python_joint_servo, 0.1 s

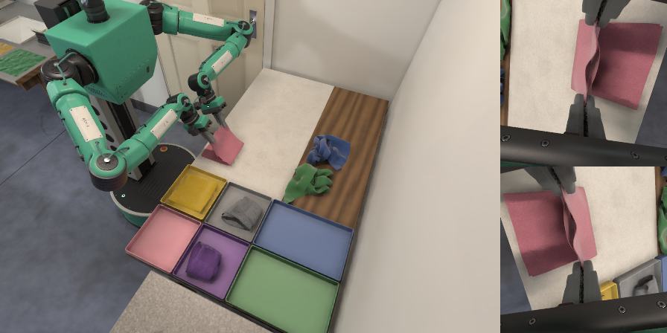R joints 76 33 -95 125 40 -82 5, 515 -55 107, 53 12 -84, 85 0 53, 2. L joints 75 32 -95 126 39 -83 6, 512 51 104, 53 -12 -84, -84 -1 -54, 2. Torso joints 618. Base. Camera 1018 -750 1013, -26 56 -79, 91 43 0
right.servo_j([1.328, 0.571, -1.662, 2.189, 0.703, -1.431, 0.087])
right.gripper.move(0.002)
left.servo_j([1.305, 0.560, -1.654, 2.192, 0.676, -1.453, 0.101])
left.gripper.move(0.002)
torso.move(0.618)
base.move(0.000, 0.000, 0.000)

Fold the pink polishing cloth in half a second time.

right.servo_j([1.308, 0.566, -1.703, 2.233, 0.599, -1.460, 0.145])
right.gripper.move(0.000)
left.servo_j([1.276, 0.555, -1.689, 2.233, 0.570, -1.484, 0.150])
left.gripper.move(0.000)
torso.move(0.615)
